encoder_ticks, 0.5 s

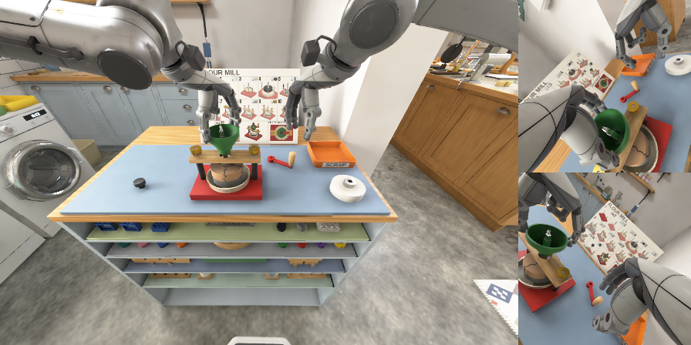R joints 105 65 -66 108 -89 79 -130, 534 -89 199, 0 0 -100, 94 35 0, 48, tips 13 19 134, 26 82 136, 7 83 135, -11 43 72. L joints 126 73 -95 131 94 -55 59, 535 99 194, 0 1 -100, -86 50 1, 76, tips 11 -4 134, 26 -96 135, 6 -97 135, -12 -46 60. Torso joints 553. Camera 141 1 383, 77 1 -63, 2 -100 0
3246,2790,1294,3280,1038,2944,571,48,13,19,134,26,82,136,7,83,135,-11,43,72,3479,2873,967,3542,3113,1417,2719,76,11,-4,134,26,-96,135,6,-97,135,-12,-46,60,553

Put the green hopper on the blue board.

3245,2790,1294,3281,1037,2943,572,48,13,19,134,26,83,136,7,83,135,-11,43,72,3526,2870,1006,3474,3220,1364,2649,61,10,-16,134,25,-90,136,6,-92,135,-12,-46,60,554
